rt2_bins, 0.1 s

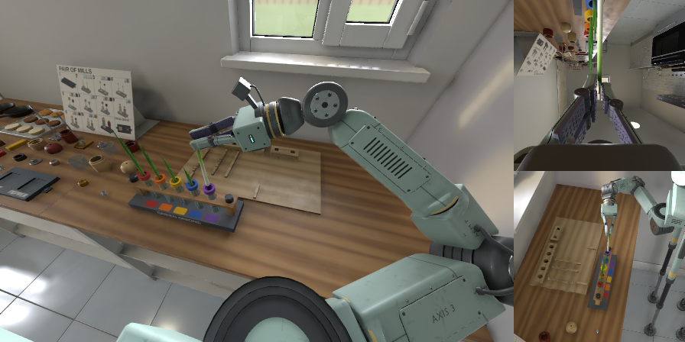R 501 212 282, -17 93 -34, -98 -18 0, 7. Base. Camera 234 20 500, 68 18 -71, 25 -97 0

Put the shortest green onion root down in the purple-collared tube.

0 128 128 120 128 128 128 242 128 128 128
